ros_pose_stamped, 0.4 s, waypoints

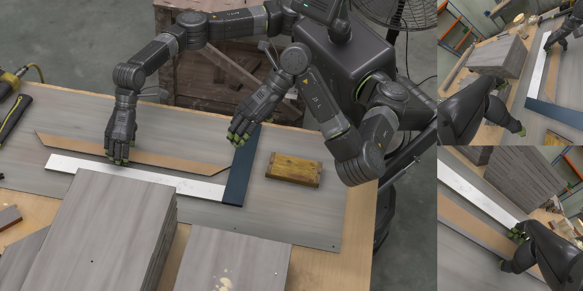R 756 -103 820, 2 2 -100, 71 71 3, 60, tips 15 10 125, 21 83 125, 4 86 126, -13 83 121, -27 83 110. L 532 166 1045, 0 0 -100, -100 0 0, 96, tips 15 12 123, 21 -106 124, 4 -106 125, -13 -107 122, -28 -104 102. Camera 1246 1077 2299, -37 -54 -75, -84 54 2
right_pose: {position: {x: 0.7556, y: -0.1026, z: 0.8197}, orientation: {x: 0.383, y: 0.924, z: 0.013, w: 0.004}}
right_gripper: {position: 0.0602}
right_thumb: {thumb_x: 0.0147, thumb_y: 0.0096, thumb_z: 0.1248}
right_index: {index_x: 0.0214, index_y: 0.0834, index_z: 0.1255}
right_middle: {middle_x: 0.0043, middle_y: 0.0862, middle_z: 0.1255}
right_ring: {ring_x: -0.0127, ring_y: 0.0832, ring_z: 0.1209}
right_little: {little_x: -0.0274, little_y: 0.0835, little_z: 0.1096}
left_pose: {position: {x: 0.5323, y: 0.1662, z: 1.0451}, orientation: {x: 0.707, y: -0.707, z: -0.001, w: 0.001}}
left_gripper: {position: 0.0960}
left_thumb: {thumb_x: 0.0150, thumb_y: 0.0120, thumb_z: 0.1231}
left_index: {index_x: 0.0211, index_y: -0.1057, index_z: 0.1242}
left_middle: {middle_x: 0.0040, middle_y: -0.1062, middle_z: 0.1253}
left_ring: {ring_x: -0.0126, ring_y: -0.1069, ring_z: 0.1215}
left_little: {little_x: -0.0282, little_y: -0.1044, little_z: 0.1022}

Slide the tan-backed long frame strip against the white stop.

right_pose: {position: {x: 0.7557, y: -0.1033, z: 0.8278}, orientation: {x: 0.380, y: 0.918, z: 0.108, w: 0.044}}
right_gripper: {position: 0.0661}
right_thumb: {thumb_x: 0.0149, thumb_y: 0.0060, thumb_z: 0.1248}
right_index: {index_x: 0.0214, index_y: 0.0871, index_z: 0.1255}
right_middle: {middle_x: 0.0043, middle_y: 0.0873, middle_z: 0.1255}
right_ring: {ring_x: -0.0127, ring_y: 0.0879, ring_z: 0.1211}
right_little: {little_x: -0.0276, little_y: 0.0895, little_z: 0.1086}
left_pose: {position: {x: 0.5321, y: 0.1657, z: 1.0453}, orientation: {x: 0.707, y: -0.707, z: -0.001, w: 0.001}}
